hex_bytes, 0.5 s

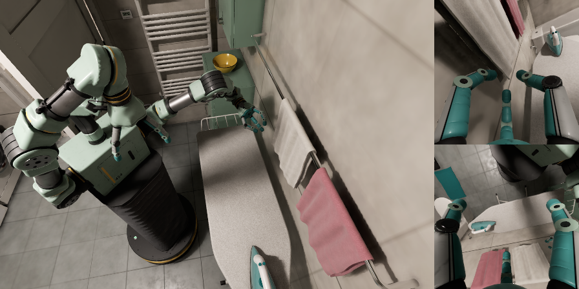R -246 493 401, 0 100 0, 58 0 81, 142, tips 0 -82 147, 71 41 147, -71 41 147. L 171 807 698, 53 18 -83, -84 0 -54, 40, tips 0 28 147, 24 -14 146, -24 -14 147. Camera 2005, -4 80 60, 100 4 0

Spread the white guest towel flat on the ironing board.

8008008008008008000008008008008008008008008008006FF75B8C17E38F782BB72800800800800800800800800800
